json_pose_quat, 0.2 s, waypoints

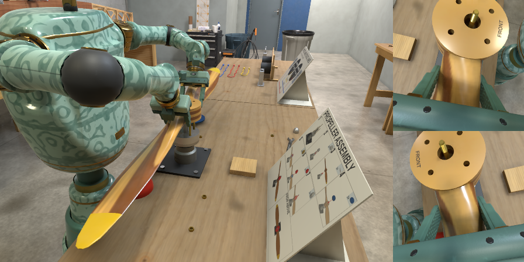R 340 35 1063, 0 58 -81, 100 1 0, 63. L 340 203 1063, 2 -57 -82, -100 -1 -2, 63. Base. Camera 598 -745 1433, -22 87 -44, 97 24 0
{"right": {"position": [0.340, 0.035, 1.063], "rotation": [0.217, -0.671, -0.676, -0.215], "gripper": 0.063}, "left": {"position": [0.340, 0.203, 1.063], "rotation": [0.205, 0.677, -0.672, 0.219], "gripper": 0.063}, "base": [0.000, 0.000, 0.000]}

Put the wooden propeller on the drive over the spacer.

{"right": {"position": [0.340, 0.034, 1.053], "rotation": [0.208, -0.665, -0.683, -0.219], "gripper": 0.053}, "left": {"position": [0.339, 0.203, 1.053], "rotation": [0.211, 0.677, -0.672, 0.211], "gripper": 0.053}}
